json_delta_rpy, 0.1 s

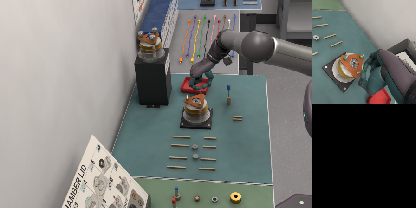R 557 -90 130, 0 0 -100, 92 39 0, 2, tips 18 34 106, 19 57 107, 7 45 62, -10 42 56, -22 42 50. Base. Camera 308 1378 1180, 23 -77 -60, -97 -23 -8

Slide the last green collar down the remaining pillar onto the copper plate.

{"arm": {"position": {"x": 0.0, "y": 0.4, "z": -0.7}, "grip": 0.00}}
